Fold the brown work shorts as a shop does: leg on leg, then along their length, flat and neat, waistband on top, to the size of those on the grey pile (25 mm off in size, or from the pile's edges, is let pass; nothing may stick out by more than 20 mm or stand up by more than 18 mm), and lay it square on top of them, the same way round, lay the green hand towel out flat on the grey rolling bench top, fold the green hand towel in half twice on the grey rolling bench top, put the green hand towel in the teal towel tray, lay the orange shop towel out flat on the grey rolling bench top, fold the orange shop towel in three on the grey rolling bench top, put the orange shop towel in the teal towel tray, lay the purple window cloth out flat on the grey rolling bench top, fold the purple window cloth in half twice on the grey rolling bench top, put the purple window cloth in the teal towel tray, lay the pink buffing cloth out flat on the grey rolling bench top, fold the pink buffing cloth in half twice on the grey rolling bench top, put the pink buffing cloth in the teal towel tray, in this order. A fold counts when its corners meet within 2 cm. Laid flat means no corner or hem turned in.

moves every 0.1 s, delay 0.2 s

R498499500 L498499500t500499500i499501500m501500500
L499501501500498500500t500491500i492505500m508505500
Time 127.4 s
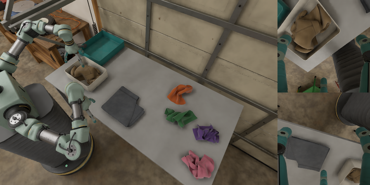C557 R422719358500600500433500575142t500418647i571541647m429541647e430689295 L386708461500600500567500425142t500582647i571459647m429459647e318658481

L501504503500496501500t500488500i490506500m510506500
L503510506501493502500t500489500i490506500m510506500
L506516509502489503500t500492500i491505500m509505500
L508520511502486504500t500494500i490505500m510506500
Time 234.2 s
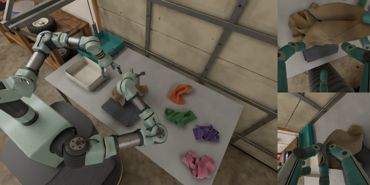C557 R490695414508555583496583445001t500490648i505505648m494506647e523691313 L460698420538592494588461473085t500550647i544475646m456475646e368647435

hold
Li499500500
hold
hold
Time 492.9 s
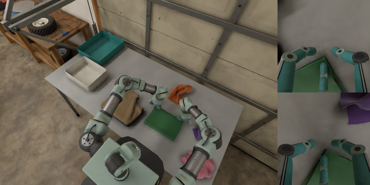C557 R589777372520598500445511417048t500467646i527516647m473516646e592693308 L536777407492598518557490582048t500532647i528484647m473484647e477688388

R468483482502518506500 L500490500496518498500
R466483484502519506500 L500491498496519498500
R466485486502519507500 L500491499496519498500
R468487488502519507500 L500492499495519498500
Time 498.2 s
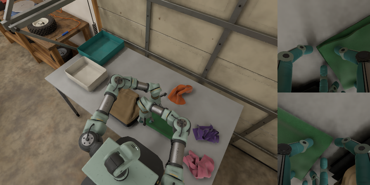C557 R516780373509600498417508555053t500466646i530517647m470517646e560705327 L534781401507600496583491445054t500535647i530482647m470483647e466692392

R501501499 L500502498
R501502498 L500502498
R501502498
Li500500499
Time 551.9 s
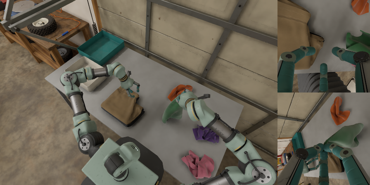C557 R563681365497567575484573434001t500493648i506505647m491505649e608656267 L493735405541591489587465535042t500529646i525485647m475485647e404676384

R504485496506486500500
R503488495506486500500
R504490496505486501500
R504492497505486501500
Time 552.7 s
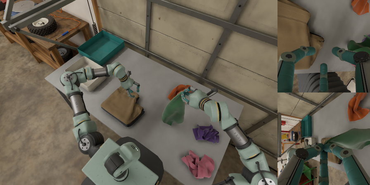C557 R565673364469557576505581441001t500493648i506505647m491505649e614667262 L493735405541591489587465535042t500529646i525485647m475485647e404676384

R503495497501485501500
R502494497501485501500
R502496496501485501500
R502495496501485501500
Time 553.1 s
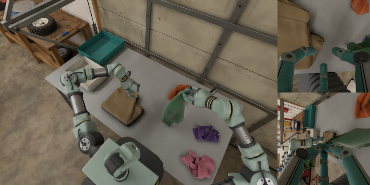C557 R566672364457556571514582444001t500493648i506505647m491505649e615670263 L493735405541591489587465535042t500529646i525485647m475485647e404676384

R503496496501486501500
R502495496502486501500
R502496496502486502500
R502496496501485502500
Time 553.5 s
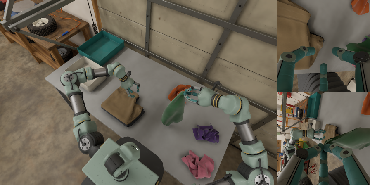C557 R566670362442554561524583449001t500493648i506505647m491505649e615673267 L493735405541591489587465535042t500529646i525485647m475485647e404676384

R502496496501485501500m518490489
R502496496501485501500
R501497497501485501500
R501498497501486501500
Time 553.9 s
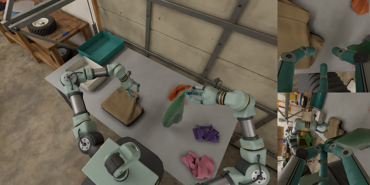C557 R567669361432552551530584454001t500493648i506505647m491505649e614674270 L493735405541591489587465535042t500529646i525485647m475485647e404676384

R501498497501487501500
R501498496501488501500
R500498496501490500500
R499499496501493500500
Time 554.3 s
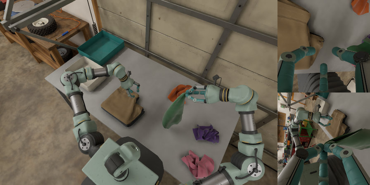C557 R567669360423551539536585461001t500493648i506505647m491505649e612674276 L493735405541591489587465535042t500529646i525485647m475485647e404676384

R499499497501496500500
hold
hold
hold
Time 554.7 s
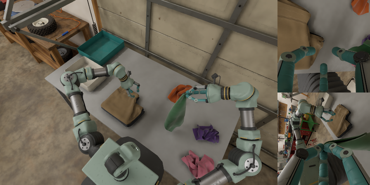C557 R567669360419550531540585466001t500493648i506505647m491505650e610673279 L493735405541591489587465535042t500529646i525485647m475485647e404676384

hold
hold
hold
hold
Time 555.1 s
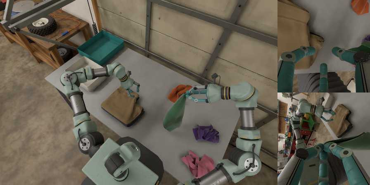C557 R567669360419550531540585466001t500493648i506505647m491505650e610673279 L493735405541591489587465535042t500529646i525485647m475485647e404676384

hold
hold
hold
hold
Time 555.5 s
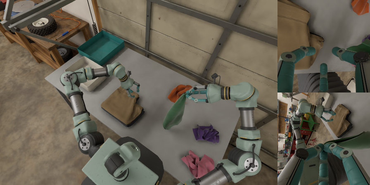C557 R567669360419550531540585466001t500493648i506505647m491505649e610673279 L493735405541591489587465535042t500529646i525485647m475485647e404676384

hold
R499499498
hold
hold
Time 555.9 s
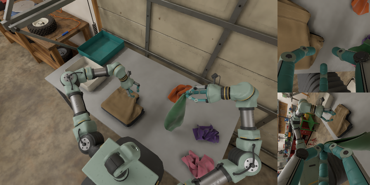C557 R567669360419550531540585466001t500493648i506505647m491505650e610673279 L493735405541591489587465535042t500529646i525485647m475485647e404676384

hold
hold
hold
hold
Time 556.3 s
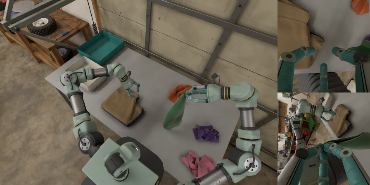C557 R567669360419550531540585466001t500493648i506505647m491505650e610673279 L493735405541591489587465535042t500529646i525485647m475485647e404676384

hold
hold
hold
hold
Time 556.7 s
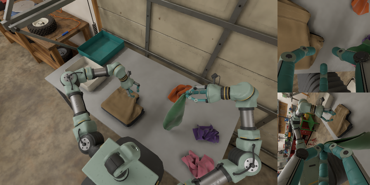C557 R567669360419550531540585466001t500493648i506505647m491505650e610673279 L493735405541591489587465535042t500529646i525485647m475485647e404676384

hold
hold
hold
hold
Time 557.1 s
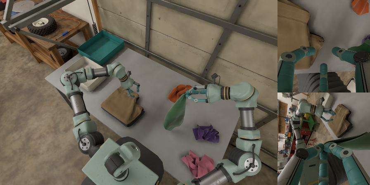C557 R567669360419550531540585466001t500493648i506505647m491505650e610673279 L493735405541591489587465535042t500529646i525485647m475485647e404676384

hold
hold
hold
hold
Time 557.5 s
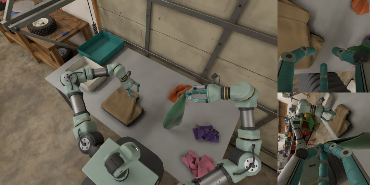C557 R567669360419550531540585466001t500493648i506505647m491505650e610673279 L493735405541591489587465535042t500529646i525485647m475485647e404676384

hold
hold
hold
hold
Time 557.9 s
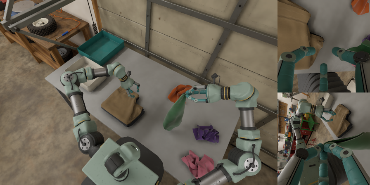C557 R567669360419550531540585466001t500493648i506505647m491505650e610673279 L493735405541591489587465535042t500529646i525485647m475485647e404676384

hold
hold
hold
hold
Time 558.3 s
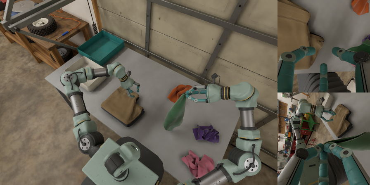C557 R567669360419550531540585466001t500493648i506505647m491505650e610673279 L493735405541591489587465535042t500529646i525485647m475485647e404676384

hold
hold
hold
hold
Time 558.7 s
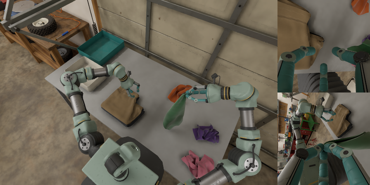C557 R567669360419550531540585466001t500493648i506505647m491505649e610673279 L493735405541591489587465535042t500529646i525485647m475485647e404676384

hold
hold
hold
hold
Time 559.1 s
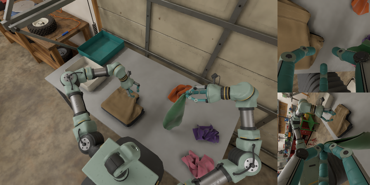C557 R567669360419550531540585466001t500493648i506505647m491505650e610673279 L493735405541591489587465535042t500529646i525485647m475485647e404676384

hold
hold
hold
hold
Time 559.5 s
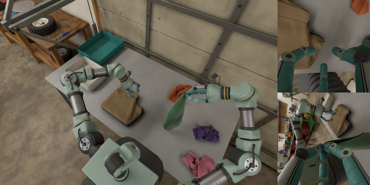C557 R567669360419550531540585466001t500493648i506505647m491505650e610673279 L493735405541591489587465535042t500529646i525485647m475485647e404676384

hold
hold
hold
hold
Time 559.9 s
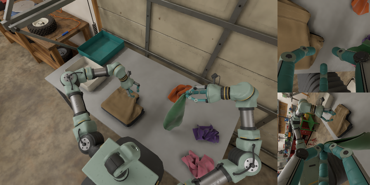C557 R567669360419550531540585466001t500493648i506505647m491505650e610673279 L493735405541591489587465535042t500529646i525485647m475485647e404676384

hold
hold
hold
R500500497
R503501494
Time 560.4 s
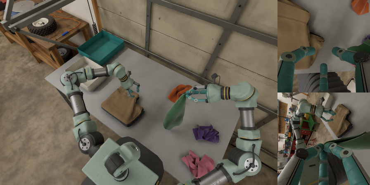C557 R567669360419550531540585466001t500493648i506505647m491505650e610673279 L493735405541591489587465535042t500529646i525485647m475485647e404676384

R506504490500500499500
R510507484
R512513480499500498500
R511519478499500498500
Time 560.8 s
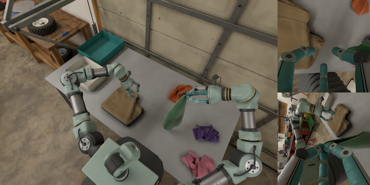C557 R569670357420551531541585466001t500493648i506505647m491505649e611674277 L493735405541591489587465535042t500529646i525485647m475485647e404676384

R505525481498499497500
R494529490498499496500
R483530500498500496500
R476531509499500496500
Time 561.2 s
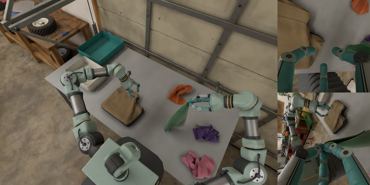C557 R571679351421554530544583465001t500493648i506505647m491505650e615679270 L493735405541591489587465535042t500529646i525485647m475485647e404676384

R474530513499500497500
R473529513499500497500e497509513
R474528512499501497500
R474526510499502497500
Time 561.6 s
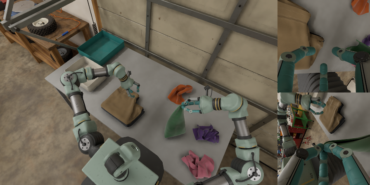C557 R563691355424558529547580463001t500493648i506505647m491505649e615684273 L493735405541591489587465535042t500529646i525485647m475485647e404676384

R475524510499502497500
R474522511499502497500
R473521513499502497500
R474519513499502497500
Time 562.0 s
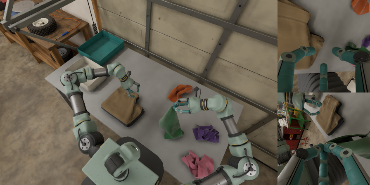C557 R553700360427561529549578461001t500493648i506505647m491505649e614686277 L493735405541591489587465535042t500529646i525485647m475485647e404676384

R475516512499502498500
R481513510500502498500
R485510507
R492505504500501499500
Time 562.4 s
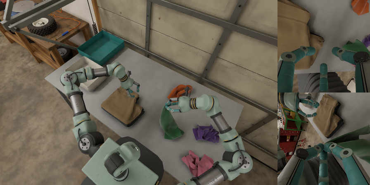C557 R544707365429564530551576459001t500493648i506505647m491505649e611688283 L493735405541591489587465535042t500529646i525485647m475485647e404676384

hold
hold
hold
hold
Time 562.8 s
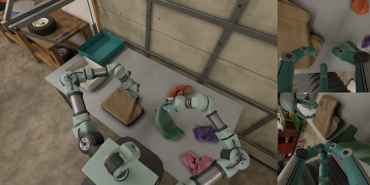C557 R542709366430565531551575458001t500493648i506505647m491505649e610689285 L493735405541591489587465535042t500529646i525485647m475485647e404676384

hold
hold
R501498498
hold
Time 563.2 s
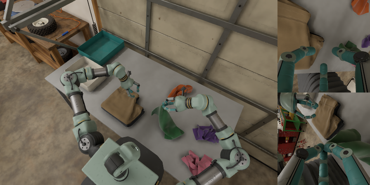C557 R542709366430565531551575458001t500493648i506505647m491505649e610689285 L493735405541591489587465535042t500529646i525485647m475485647e404676384

hold
hold
hold
hold
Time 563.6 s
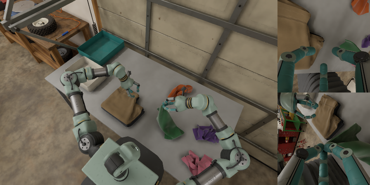C557 R542709366430565531551575458001t500493648i506505647m491505649e610689285 L493735405541591489587465535042t500529646i525485647m475485647e404676384

hold
hold
hold
hold
